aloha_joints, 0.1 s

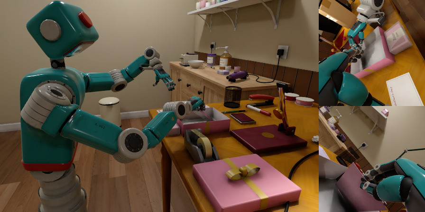R joints 63 10 -44 74 24 -25 17, 539 34 82, 61 39 -69, 58 37 73, 0, tips 11 28 82, 16 35 82, 3 34 82, -7 29 78, -19 32 73. L joints 82 41 -32 75 86 -100 -37, 429 182 133, 0 0 -100, -42 91 0, 63, tips 10 25 70, 14 -88 70, 3 -88 71, -8 -88 68, -20 -83 55. Torso joints 194. Camera 224 -643 354, 21 92 -33, 97 -23 -2
[1.435, 0.708, -0.557, 1.305, 1.505, -1.750, -0.650, 1.00, 0.010, 0.025, 0.070, 0.014, -0.088, 0.070, 0.003, -0.088, 0.071, -0.008, -0.088, 0.068, -0.020, -0.083, 0.055, 1.098, 0.181, -0.769, 1.291, 0.426, -0.444, 0.289, 0.00, 0.011, 0.028, 0.082, 0.016, 0.035, 0.082, 0.003, 0.034, 0.082, -0.007, 0.029, 0.078, -0.019, 0.032, 0.073, 0.194]

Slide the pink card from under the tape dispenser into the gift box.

[1.436, 0.708, -0.557, 1.304, 1.505, -1.750, -0.651, 1.00, 0.010, 0.025, 0.070, 0.014, -0.088, 0.070, 0.003, -0.088, 0.070, -0.008, -0.088, 0.068, -0.020, -0.083, 0.054, 1.088, 0.188, -0.786, 1.341, 0.429, -0.566, 0.306, 0.00, 0.010, 0.027, 0.081, 0.015, 0.038, 0.082, 0.003, 0.036, 0.082, -0.009, 0.032, 0.079, -0.019, 0.034, 0.072, 0.194]
